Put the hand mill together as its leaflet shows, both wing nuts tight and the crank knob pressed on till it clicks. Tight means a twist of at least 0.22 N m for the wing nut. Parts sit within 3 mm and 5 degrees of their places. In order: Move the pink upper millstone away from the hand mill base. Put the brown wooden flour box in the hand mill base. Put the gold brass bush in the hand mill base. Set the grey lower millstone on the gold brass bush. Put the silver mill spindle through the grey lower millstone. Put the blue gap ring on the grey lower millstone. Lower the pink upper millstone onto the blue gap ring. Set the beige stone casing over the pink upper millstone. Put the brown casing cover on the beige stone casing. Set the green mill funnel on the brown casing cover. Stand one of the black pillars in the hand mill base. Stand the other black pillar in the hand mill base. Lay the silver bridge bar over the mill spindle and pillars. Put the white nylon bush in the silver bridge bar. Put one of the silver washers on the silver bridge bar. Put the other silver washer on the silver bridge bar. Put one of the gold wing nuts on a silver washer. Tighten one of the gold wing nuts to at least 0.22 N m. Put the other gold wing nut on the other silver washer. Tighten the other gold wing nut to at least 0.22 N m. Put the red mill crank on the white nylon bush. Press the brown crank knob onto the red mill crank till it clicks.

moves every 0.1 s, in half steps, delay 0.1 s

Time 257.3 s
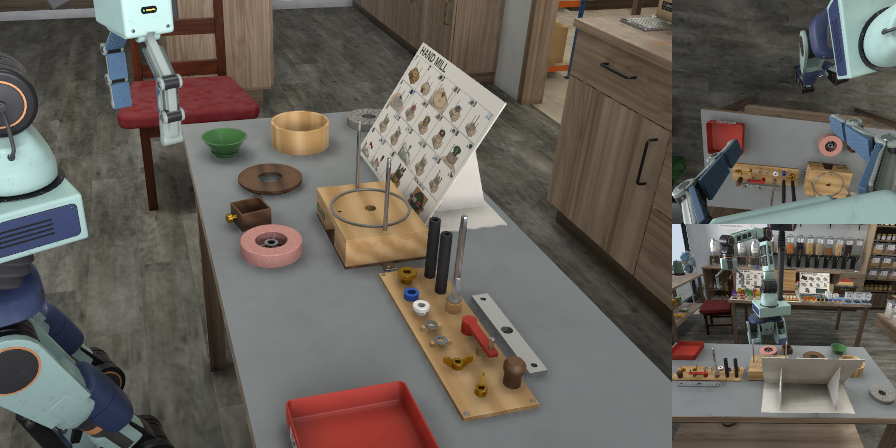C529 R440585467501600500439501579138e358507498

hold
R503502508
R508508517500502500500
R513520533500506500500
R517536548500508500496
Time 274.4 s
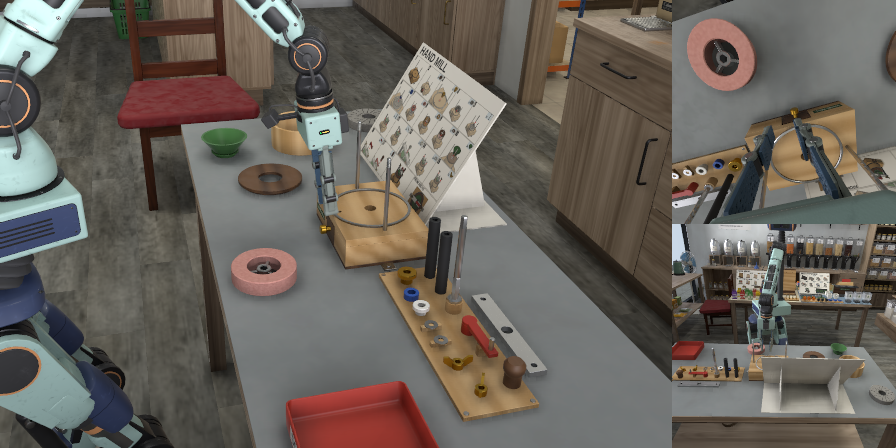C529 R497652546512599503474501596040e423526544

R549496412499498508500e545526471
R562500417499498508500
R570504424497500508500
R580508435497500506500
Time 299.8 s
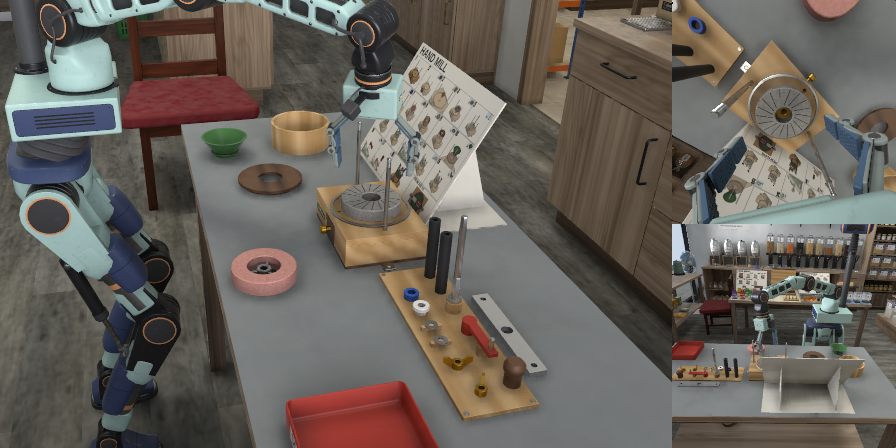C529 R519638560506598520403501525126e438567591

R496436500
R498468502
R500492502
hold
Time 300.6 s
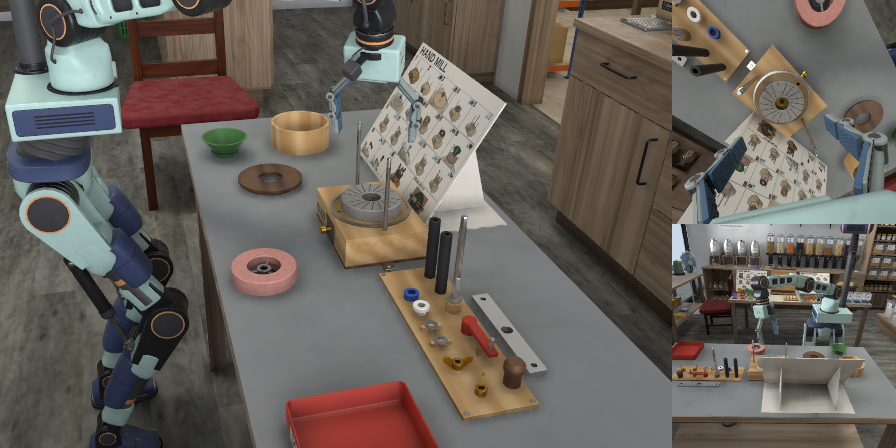C529 R519625560506598520403501525126e438569590

B500491500
B500488499
B500485499
B501481500
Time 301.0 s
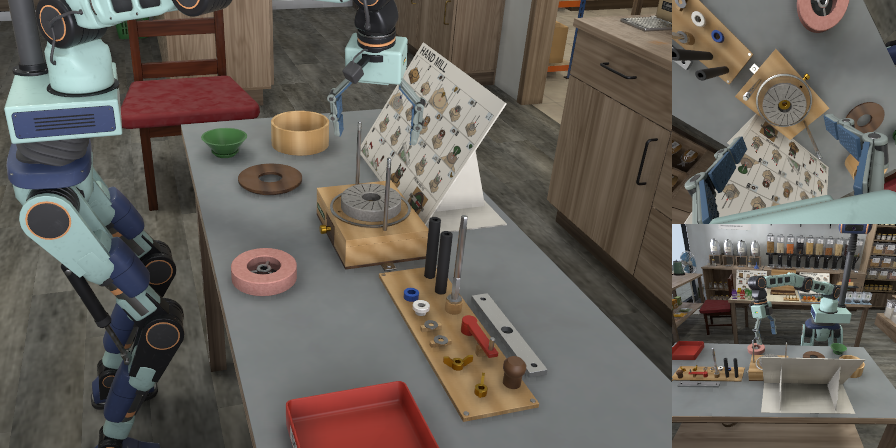C529 R519625556506598520403501525126e439569587

B501478500
B500475500
B500472499
B500470499
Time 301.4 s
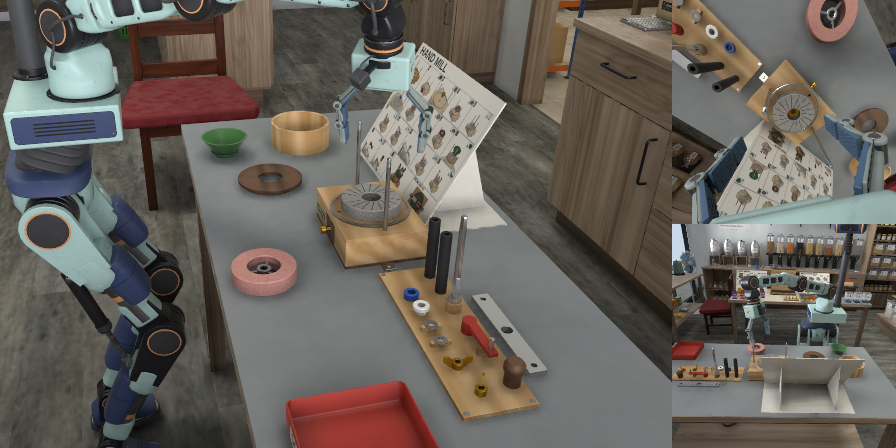C529 R522625548506598520403501525126e442569578

B501469499
B501467500
B501464500
B500463499
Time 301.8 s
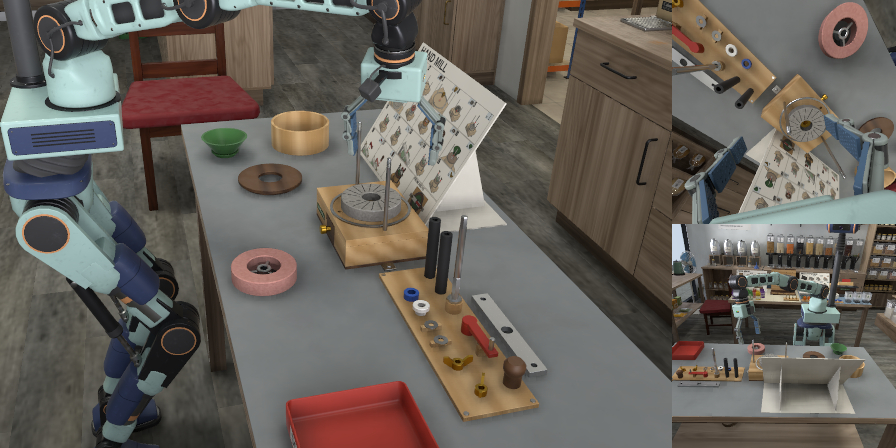C529 R526624534506598520403501525126e446569565

B500463499
B500461499
B501461499
B501461499
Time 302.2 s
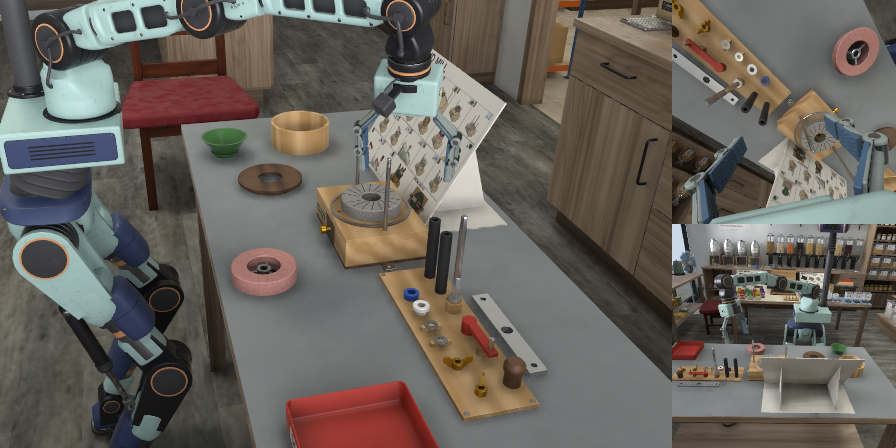C529 R530624518506598520403501525126e450569549

B501461499
B500462500
B500463500
B500464499
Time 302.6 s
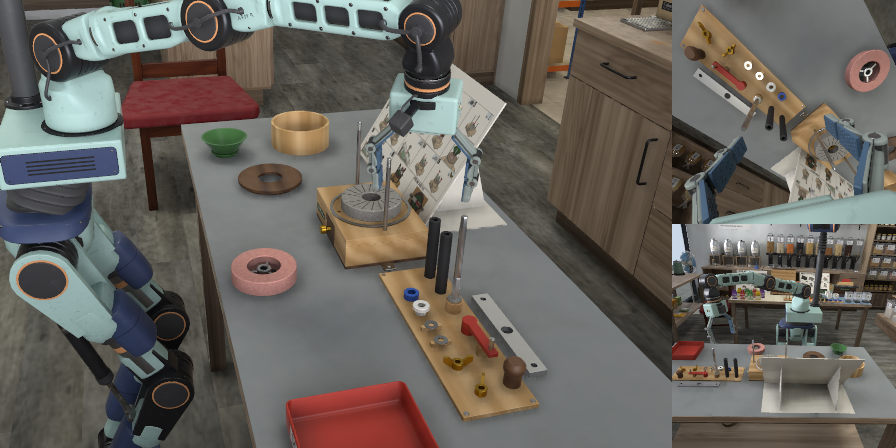C529 R535625501506598520403501525126e455569532

B501465499
B501467499
B501470499
B500472500
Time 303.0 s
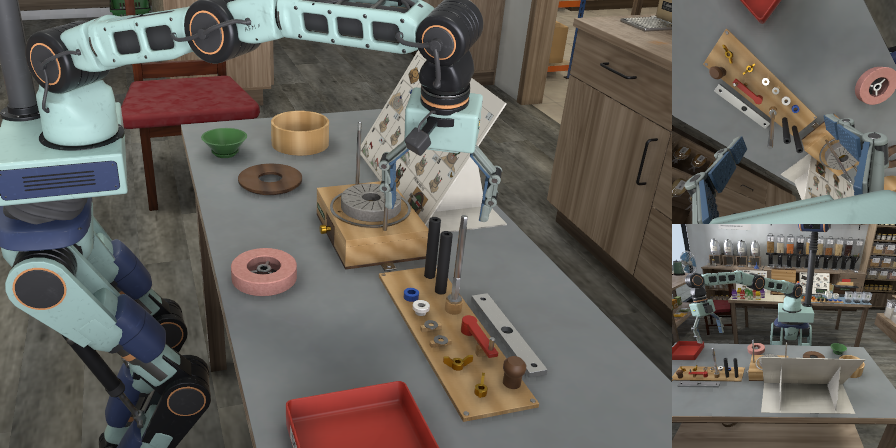C529 R539625486506598520403501526126e459569518

B500475500
B500477500
B500481499
B500483499
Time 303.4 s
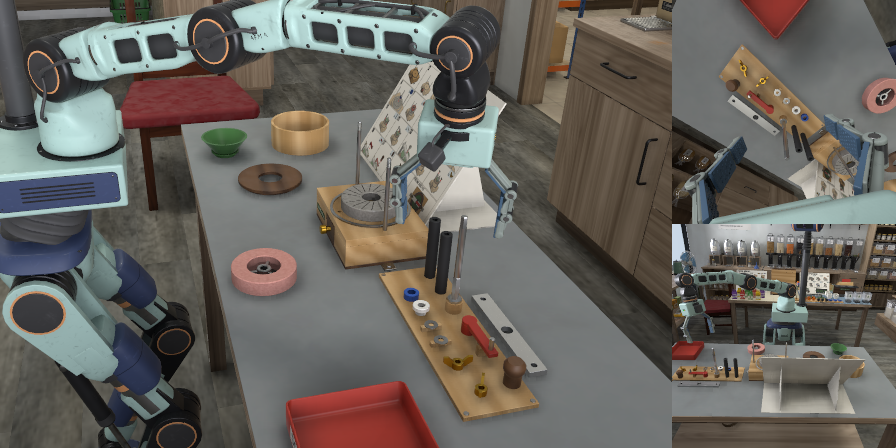C529 R542625476506598520403501526126e462569507

B500487500
B501490500
B500494500
hold
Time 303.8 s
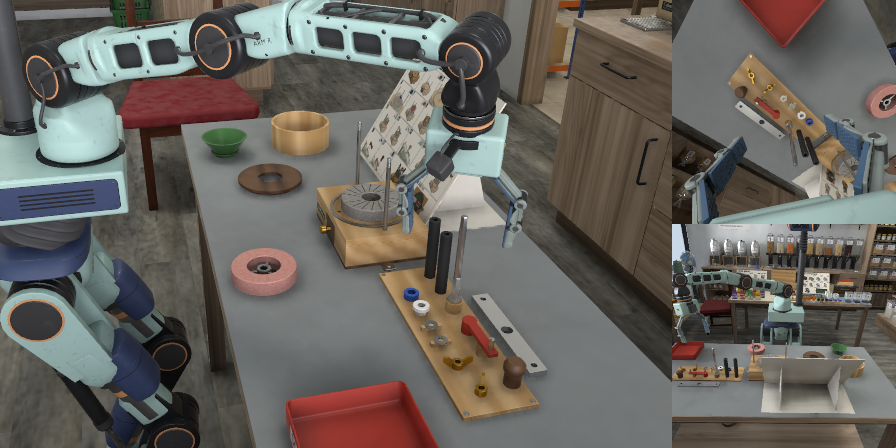C529 R544625470506598520403501526126e464569501

hold
hold
hold
hold
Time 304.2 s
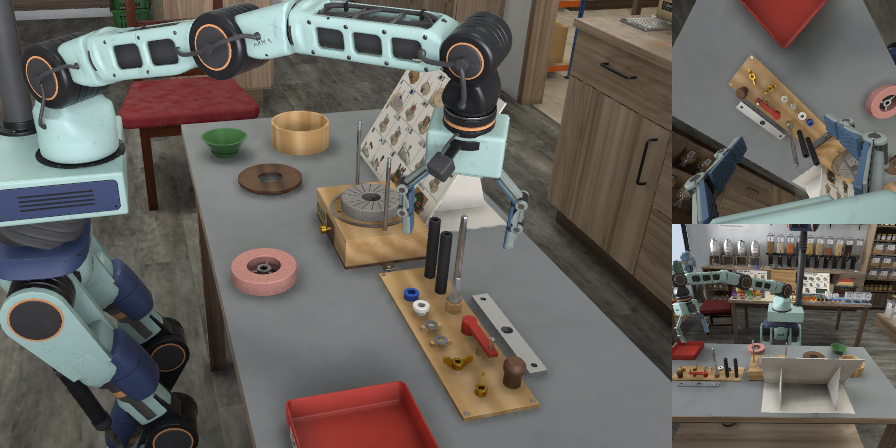C529 R544625469506598520403501526126e464569500

R503484508498500500500
R506470521496500500460
R513468545490498503460
R517474565486498505460
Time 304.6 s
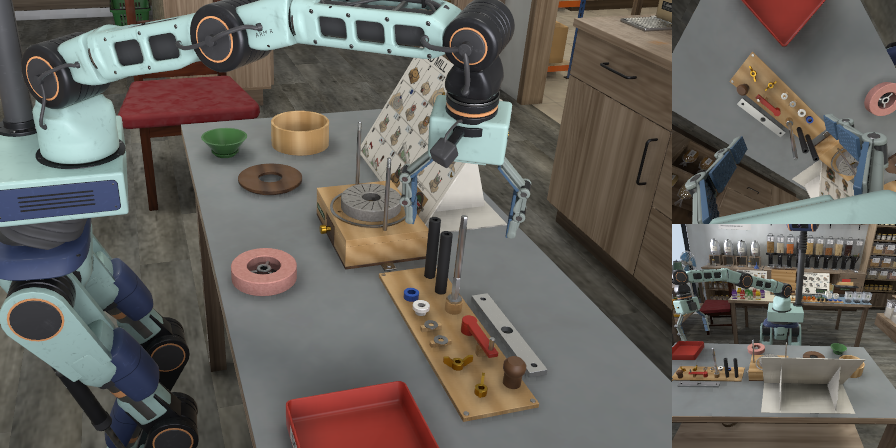C529 R545620472506598518403501526123e464567502

R523480582482498504460
R526484590480500504460
R521494582482500504460
R516508561486498503460
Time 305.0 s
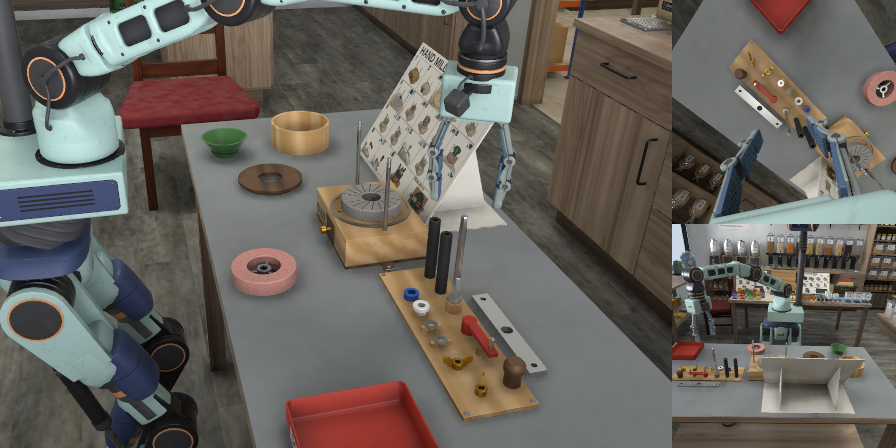C529 R550616490502600505403501525070e466555516

R508518535494498503467
R502522516498500500500
R498522504
R500512502500500500500
